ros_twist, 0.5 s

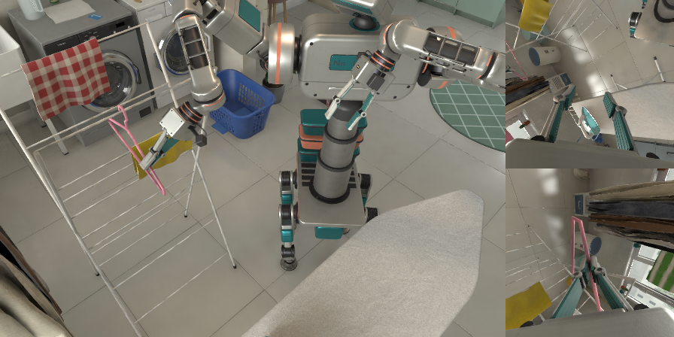R 535 -635 1220, 40 -65 -64, 64 -30 71, 6. L 369 -89 1269, 25 -47 -85, 1 88 -48, 65. Camera 1284 -295 2013, -68 -4 -73, -5 100 0

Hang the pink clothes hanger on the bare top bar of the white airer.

right_twist: {linear: {x: -0.077, y: -0.060, z: -0.045}, angular: {x: 0.03, y: 0.04, z: 0.00}}
right_gripper: {position: 0.000}
left_twist: {linear: {x: 0.000, y: 0.000, z: 0.000}, angular: {x: 0.00, y: 0.00, z: 0.00}}
left_gripper: {position: 0.065}
